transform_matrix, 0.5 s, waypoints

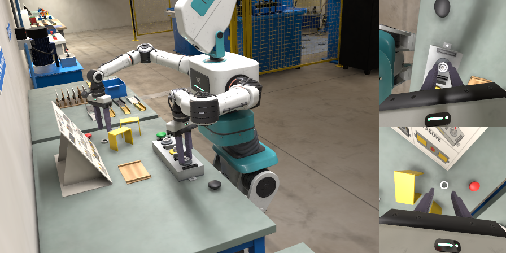R 515 -377 928, -1 1 -100, 48 -88 -1, 56. L 277 123 917, 0 0 -100, 91 42 0, 33. Base. Camera 715 1454 1606, -31 -88 -37, -93 36 -8
right matrix: 0.878 0.479 -0.011 0.515 0.479 -0.878 0.008 -0.377 -0.006 -0.012 -1.000 0.928; gripper: 0.056
left matrix: -0.416 0.910 -0.001 0.277 0.910 0.416 0.003 0.123 0.003 0.000 -1.000 0.917; gripper: 0.033
base: 0.000 0.000 0.000

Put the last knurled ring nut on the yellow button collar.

right matrix: 0.856 0.518 0.000 0.520 0.518 -0.856 0.001 -0.380 0.000 -0.001 -1.000 0.894
left matrix: -0.414 0.910 0.000 0.278 0.910 0.414 -0.003 0.123 -0.002 -0.001 -1.000 0.917; gripper: 0.022
